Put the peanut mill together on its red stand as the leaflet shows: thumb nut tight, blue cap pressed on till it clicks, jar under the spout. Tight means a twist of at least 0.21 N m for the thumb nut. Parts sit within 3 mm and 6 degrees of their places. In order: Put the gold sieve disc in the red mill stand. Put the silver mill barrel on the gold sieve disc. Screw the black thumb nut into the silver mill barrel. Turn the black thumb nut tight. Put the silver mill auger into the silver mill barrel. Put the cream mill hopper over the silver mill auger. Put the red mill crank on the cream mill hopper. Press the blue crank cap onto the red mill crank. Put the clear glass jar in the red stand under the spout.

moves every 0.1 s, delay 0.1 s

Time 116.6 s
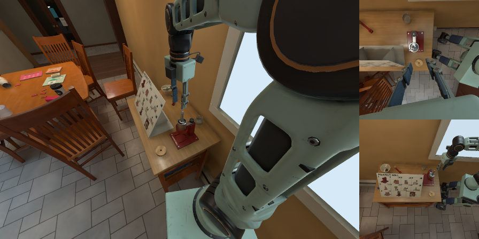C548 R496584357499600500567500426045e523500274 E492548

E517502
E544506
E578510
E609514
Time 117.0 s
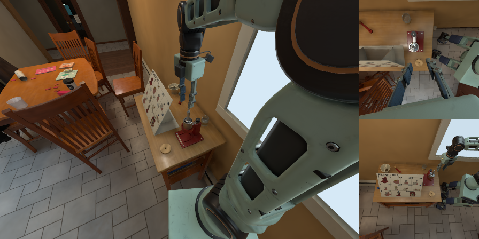C549 R509584357499600500559500419045e527500272 E498549

E630516
E639517
E633516
E613514
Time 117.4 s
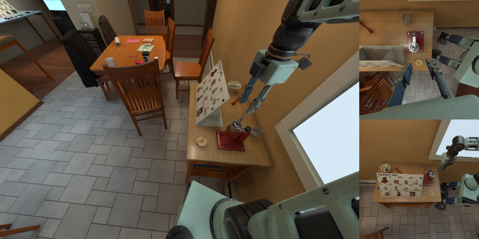C552 R571583333499600500509500400045e542499251 E530553

E581510
hold
hold
hold
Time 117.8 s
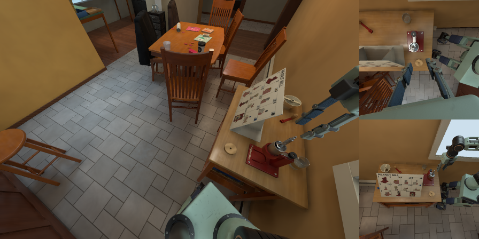C555 R599583302499600501474500403045e545498235 E549555

hold
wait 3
B500501500
B498504500
B495509500
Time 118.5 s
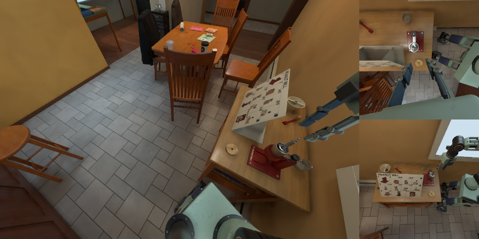C555 R600583301499600501473500404045e545498235 E550555

B492514500
B490519500
B487523500
B485527500
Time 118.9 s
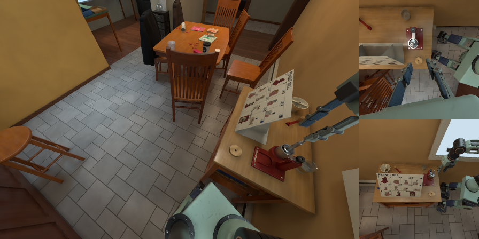C555 R600583301499600501473500404045e544498235 E550555

B483531500
B482533500
B481535500
B481536501
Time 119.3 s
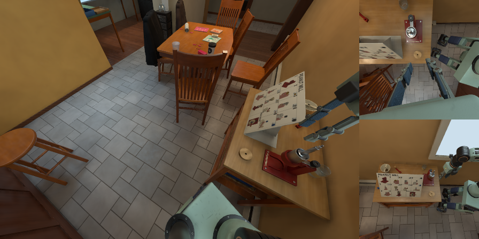C555 R600583301499600501473500404045e545498235 E550555

B480537501
B480537500
B481536500
B482533500
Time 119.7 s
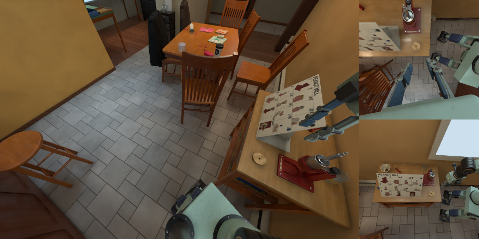C555 R600583301499600501473500404045e545498235 E550555

B483530500
B485527500
B488523500
B490519500
